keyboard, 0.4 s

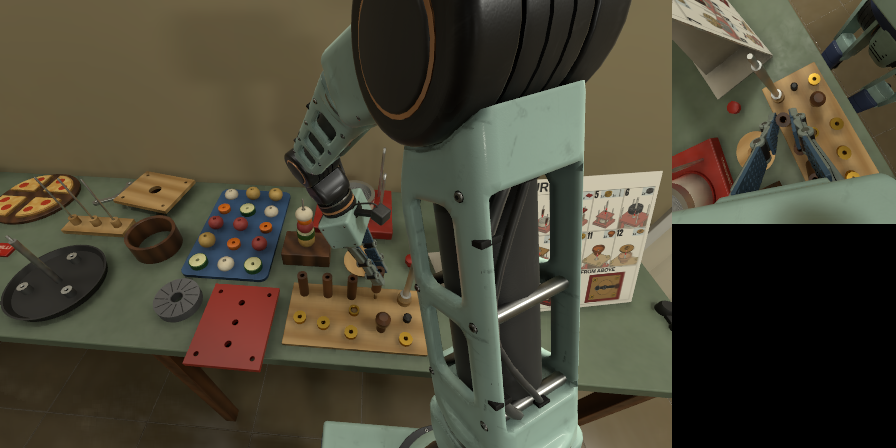R 86 526 370, 44 89 -14, -30 0 -96, 20. Base. Head 4 46. Camera 637, 0 72 69, 100 0 0

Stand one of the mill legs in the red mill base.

> a2 r5 w8 q3 x10
